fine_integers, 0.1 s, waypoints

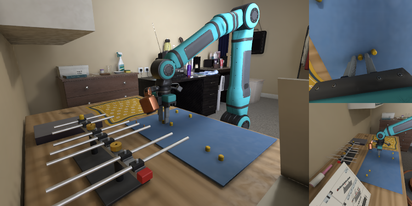R 543 -203 28, 0 0 -100, 19 98 0, 26. Base. Camera 1112 200 303, -75 -60 -27, -62 79 -3
54328,-20251,2761,-2981,-31267,-3,2581,0,0,0

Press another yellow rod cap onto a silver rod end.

54260,-20097,2200,-2980,-31269,-11,2581,-3,5,-3
